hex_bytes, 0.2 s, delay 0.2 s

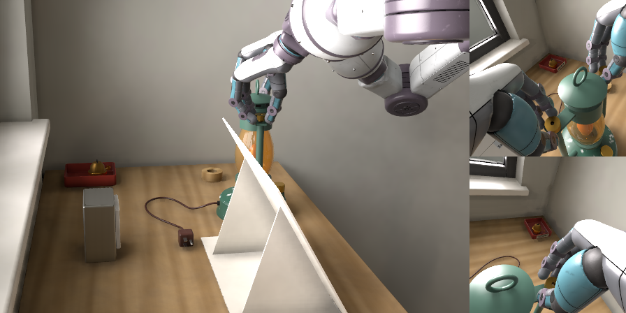R 51 337 1511, -14 96 -23, -85 0 52, 18, tips 21 40 153, 33 73 153, 9 83 155. L 66 337 1352, 10 96 26, 93 0 -36, 17, tips 21 -40 153, 35 -82 156, 9 -73 153. Base. Camera 598, 1 30 95, 100 -3 0

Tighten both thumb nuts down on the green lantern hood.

7F67F07FC8E77F04D2B8B7FE7BA80080085A80D8018437FD80A81D7FF9067EB48FBA37FE8488007F27C67F18007A280D800800800
